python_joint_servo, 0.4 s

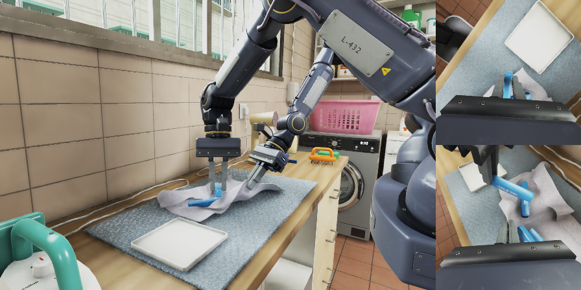R joints -2 49 14 112 -37 -4 -17, 482 31 65, 33 58 -74, 87 -50 0, 2. L joints -10 50 3 82 -34 68 -25, 514 152 90, -13 20 -97, 84 55 0, 17. Torso joints 525. Base. Camera 187 697 305, 51 -84 -17, -86 -52 1
right.servo_j([-0.041, 0.859, 0.247, 1.961, -0.646, -0.074, -0.291])
right.gripper.move(0.002)
left.servo_j([-0.177, 0.881, 0.050, 1.426, -0.586, 1.181, -0.432])
left.gripper.move(0.017)
torso.move(0.525)
base.move(0.000, 0.000, 0.000)

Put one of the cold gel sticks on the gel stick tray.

right.servo_j([0.004, 0.849, 0.268, 1.985, -0.669, -0.073, -0.305])
right.gripper.move(0.000)
left.gripper.move(0.010)
